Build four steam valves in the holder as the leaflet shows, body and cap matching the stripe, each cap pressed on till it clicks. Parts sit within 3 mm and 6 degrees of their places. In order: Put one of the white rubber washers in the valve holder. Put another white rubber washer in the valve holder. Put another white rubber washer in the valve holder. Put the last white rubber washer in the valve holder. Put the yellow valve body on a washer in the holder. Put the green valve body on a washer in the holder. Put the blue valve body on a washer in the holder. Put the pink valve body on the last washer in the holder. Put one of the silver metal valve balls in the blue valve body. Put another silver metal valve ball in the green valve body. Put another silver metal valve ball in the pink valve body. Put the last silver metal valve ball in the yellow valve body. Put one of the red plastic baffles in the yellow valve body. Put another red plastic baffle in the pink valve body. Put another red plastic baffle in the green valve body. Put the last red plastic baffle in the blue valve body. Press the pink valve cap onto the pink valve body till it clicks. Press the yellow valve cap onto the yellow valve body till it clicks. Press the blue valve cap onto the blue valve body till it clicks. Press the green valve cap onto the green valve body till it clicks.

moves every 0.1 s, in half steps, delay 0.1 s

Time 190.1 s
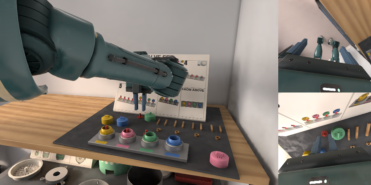C515 R498571436500600500593500462023e514521362 L347524377499600500596500527110e287486335

R500520500
R500510500
hold
hold
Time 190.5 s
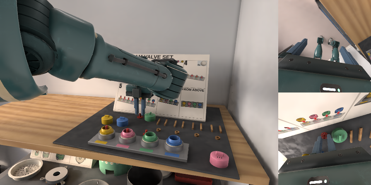C515 R498575436500600500593500462018e514522362 L347524377499600500596500527110e287486335

R500500500500500500489
hold
hold
hold
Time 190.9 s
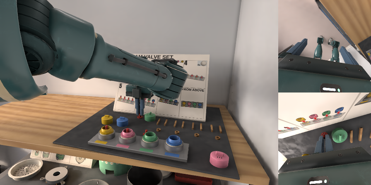C515 R498575436500600500593500462007e514522362 L347524377499600500596500527110e287486335

R500498500
R500480500500500500497
R501460496
R502438476
R508428450
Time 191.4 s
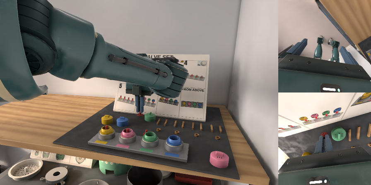C515 R498569435500600500593500462006e516519361 L347524377499600500596500528110e287486335

R512442421
R513464400
R512482392
R512490392
